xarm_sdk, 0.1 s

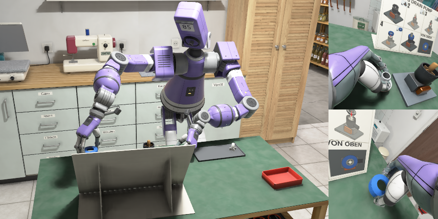R 601 -587 958, 0 0 -100, 62 -78 0, 52, tips 16 13 124, 24 81 125, 6 79 125, -10 43 56. L 518 -204 864, 3 -78 -62, -100 -4 0, 19, tips 15 -27 124, 24 -61 126, 6 -61 126, -10 -42 58. Base. Camera 1862 -552 1650, -90 20 -38, 20 98 2
right.set_servo_cartesian([601.1, -587.3, 957.6, 179.8, -0.2, 38.4])
right.set_gripper_position(458)
right.move_thumb(16.2, 13.0, 124.3)
right.move_index(23.7, 80.8, 125.2)
right.move_middle(6.0, 78.8, 125.1)
right.move_ring(-10.2, 43.2, 56.1)
left.set_servo_cartesian([517.8, -203.9, 864.0, 179.6, -51.5, -87.1])
left.set_gripper_position(166)
left.move_thumb(15.3, -27.4, 124.2)
left.move_index(24.4, -61.2, 125.6)
left.move_middle(6.1, -61.1, 125.7)
left.move_ring(-9.9, -42.1, 57.5)
base.move(0.0, 0.0, 0.0)

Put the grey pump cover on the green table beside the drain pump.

right.set_servo_cartesian([601.1, -587.2, 957.8, 179.8, -0.2, 38.4])
right.set_gripper_position(325)
right.move_thumb(17.3, 26.0, 122.4)
right.move_index(23.5, 74.5, 124.6)
right.move_middle(6.5, 72.7, 123.5)
left.set_servo_cartesian([517.8, -204.2, 863.2, 179.8, -51.6, -87.1])
left.set_gripper_position(33)
left.move_thumb(16.0, -37.1, 122.0)
left.move_index(23.6, -57.0, 124.4)
left.move_middle(6.5, -56.8, 123.5)
left.move_ring(-9.8, -41.8, 57.6)
